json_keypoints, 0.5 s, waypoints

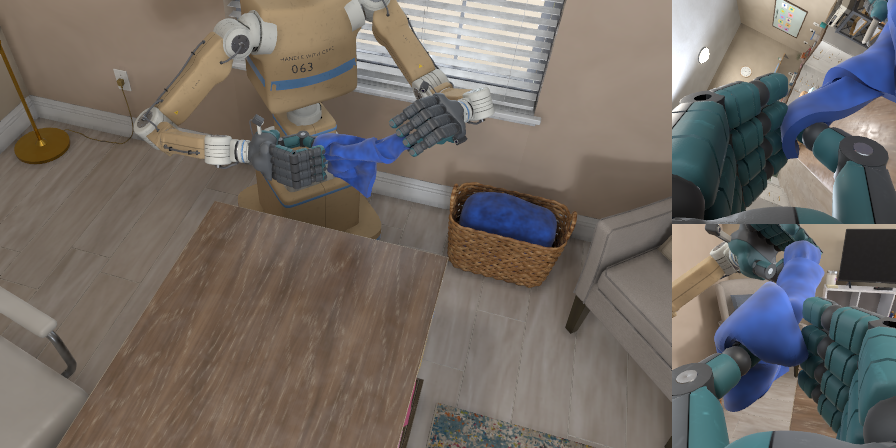R 586 -222 1048, 57 82 4, 82 -57 1, 36, tips 0 -33 180, 43 28 185, 14 28 185, -14 28 185, -43 28 185. L 735 -52 1156, 22 -97 10, -39 -19 -90, 0, tips 0 18 181, 43 -7 184, 14 -7 184, -14 -7 184, -43 -6 184. Camera 1728 -751 2145, -61 31 -73, 45 89 0
{"right": {"points": [517.2, -320.2, 1042.6, 562.8, -205.9, 1047.3, 608.4, -237.6, 1048.1], "thumb": [0.0, -33.3, 180.2], "index": [42.7, 28.0, 185.0], "middle": [14.2, 28.0, 185.0], "ring": [-14.2, 28.0, 185.0], "little": [-42.7, 28.0, 185.0]}, "left": {"points": [708.2, 63.9, 1143.1, 730.9, -54.3, 1146.6, 738.8, -50.6, 1164.6], "thumb": [0.0, 18.1, 181.1], "index": [42.7, -6.5, 183.8], "middle": [14.2, -6.6, 183.9], "ring": [-14.2, -6.6, 183.9], "little": [-42.7, -6.5, 183.8]}}

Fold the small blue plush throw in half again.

{"right": {"points": [517.4, -320.3, 1043.2, 541.3, -191.0, 1047.3, 630.0, -252.5, 1048.8], "thumb": [0.0, -58.4, 180.3], "index": [42.7, 53.9, 183.5], "middle": [14.2, 54.9, 183.4], "ring": [-14.2, 54.3, 183.3], "little": [-42.7, 53.9, 183.5]}, "left": {"points": [708.2, 63.7, 1143.0, 730.5, -54.6, 1146.0, 738.6, -50.8, 1164.4], "thumb": [0.0, -10.2, 167.4], "index": [42.7, 5.1, 178.6], "middle": [14.2, 5.1, 178.6], "ring": [-14.2, 5.0, 178.6], "little": [-42.7, 5.1, 178.6]}}
